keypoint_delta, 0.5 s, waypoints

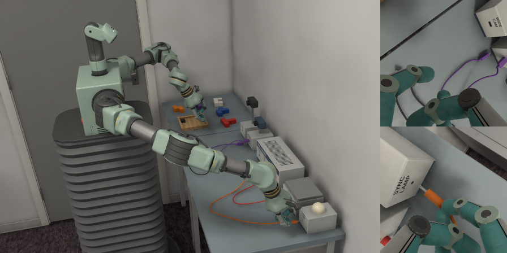R 276 982 1130, 40 91 8, -90 41 -18, 12, tips 0 28 102, 6 3 145, -7 3 146. L 6 894 1831, 46 88 7, 88 -47 12, 31, tips 0 -29 103, 18 -10 146, -19 -10 146. Base. Camera 1033, -3 46 89, 100 7 0

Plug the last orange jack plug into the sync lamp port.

R515497502483507503505497505t500500500i491498496m509500496 L499500499505497503497502503t500500500i500500500m500500500 B500500500
